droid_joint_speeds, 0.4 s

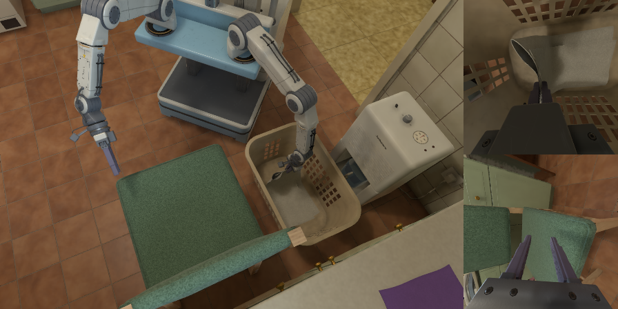R joints 1 52 90 -81 -37 -42, 908 -54 609, 58 58 -57, -40 -40 -82, 40. L joints 61 97 69 -1 21 75, 477 536 190, -6 -9 -99, 71 70 -11, 4. Torso joints 379. Camera 1167 431 1606, -42 -12 -90, -36 93 4

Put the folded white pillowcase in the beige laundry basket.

[0.00, 0.00, 0.00, 0.00, 0.00, 0.00, 0.50, 0.06, 0.31, 0.00, -0.07, -0.53, 0.00, 1.00, 0.000]
